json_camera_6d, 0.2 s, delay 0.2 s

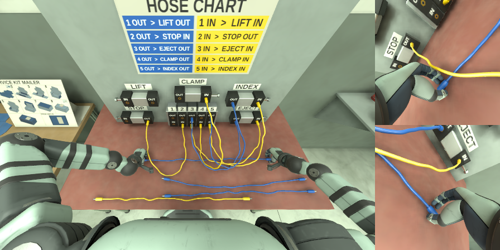R 451 185 747, 8 58 81, 6 -82 58, 21, tips 12 22 105, 20 56 105, 5 56 105, -8 34 55. L -240 188 744, -9 57 82, 1 82 -57, 22, tips 9 -21 105, 20 -56 106, 5 -56 105, -8 -34 56. Base. Head 0 54. Camera 1546, 0 -59 -81
{"right": {"position": [0.451, 0.185, 0.747], "rotation": [-0.995, -0.003, 0.104, 0.063, -0.815, 0.576], "gripper": 0.021, "thumb": [0.012, 0.022, 0.105], "index": [0.020, 0.056, 0.105], "middle": [0.005, 0.056, 0.105], "ring": [-0.008, 0.034, 0.055]}, "left": {"position": [-0.240, 0.188, 0.744], "rotation": [0.996, 0.044, 0.074, 0.006, 0.823, -0.567], "gripper": 0.022, "thumb": [0.009, -0.021, 0.105], "index": [0.020, -0.056, 0.106], "middle": [0.005, -0.056, 0.105], "ring": [-0.008, -0.034, 0.056]}, "base": [0.000, 0.000, 0.000], "head": [0.002, 0.947]}

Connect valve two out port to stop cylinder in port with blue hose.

{"right": {"position": [0.451, 0.193, 0.753], "rotation": [-0.995, 0.000, 0.102, 0.061, -0.807, 0.588], "gripper": 0.000, "thumb": [0.013, 0.028, 0.105], "index": [0.020, 0.049, 0.105], "middle": [0.005, 0.050, 0.105], "ring": [-0.008, 0.034, 0.055]}, "left": {"position": [-0.237, 0.193, 0.748], "rotation": [0.996, 0.042, 0.075, 0.006, 0.833, -0.553], "gripper": 0.000, "thumb": [0.013, -0.030, 0.105], "index": [0.020, -0.047, 0.106], "middle": [0.005, -0.048, 0.105], "ring": [-0.008, -0.034, 0.056]}, "base": [0.000, 0.000, 0.000], "head": [0.002, 0.947]}
